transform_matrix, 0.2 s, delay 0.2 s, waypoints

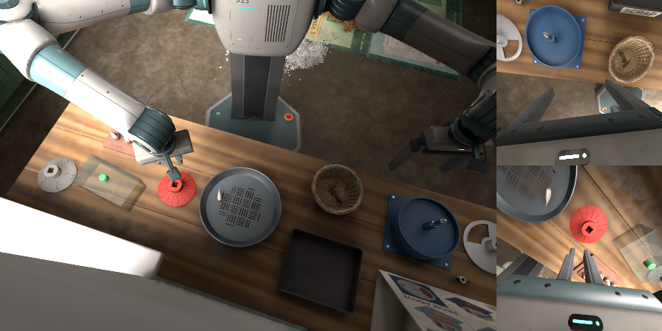R 511 -233 97, -19 -7 -98, 34 -94 0, 21. L 521 433 159, 0 0 -100, 0 -100 0, 128. Base. Camera 847 -25 851, -40 1 -91, -4 100 2
right matrix: 0.923 0.336 -0.190 0.511 0.328 -0.942 -0.071 -0.233 -0.203 0.003 -0.979 0.097; gripper: 0.021
left matrix: 1.000 0.000 -0.002 0.521 0.000 -1.000 -0.001 0.433 -0.002 0.001 -1.000 0.159; gripper: 0.128
base: 0.000 0.000 0.000

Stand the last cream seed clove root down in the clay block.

right matrix: 0.954 0.261 0.146 0.547 0.258 -0.965 0.037 -0.162 0.151 0.002 -0.989 0.093
left matrix: 1.000 0.000 -0.001 0.521 0.000 -1.000 -0.001 0.433 -0.001 0.001 -1.000 0.158
base: 0.000 0.001 -0.001
